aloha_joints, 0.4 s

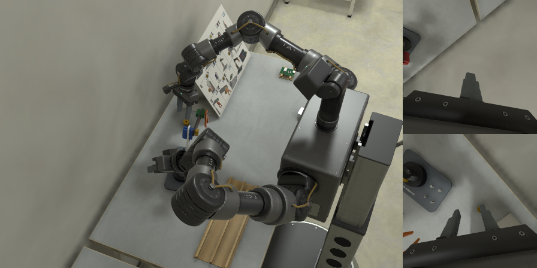R joints 105 16 -120 76 -53 24 -88, 629 -129 110, 4 24 -97, 89 -44 -7, 45. L joints 148 41 -125 142 -70 -18 139, 509 302 347, 76 7 -64, 43 68 59, 0. Torso joints 692. Base. Camera -62 1030 1657, 29 -55 -78, -90 -43 -3
[2.589, 0.713, -2.187, 2.473, -1.222, -0.318, 2.426, 0.00, 1.826, 0.284, -2.099, 1.335, -0.932, 0.417, -1.530, 0.41, 0.692, 0.000, 0.000, 0.000]

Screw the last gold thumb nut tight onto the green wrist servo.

[2.593, 0.713, -2.185, 2.472, -1.222, -0.314, 2.425, 0.01, 1.791, 0.127, -2.240, 1.152, -1.044, 0.456, -1.955, 0.41, 0.691, 0.000, 0.000, 0.000]
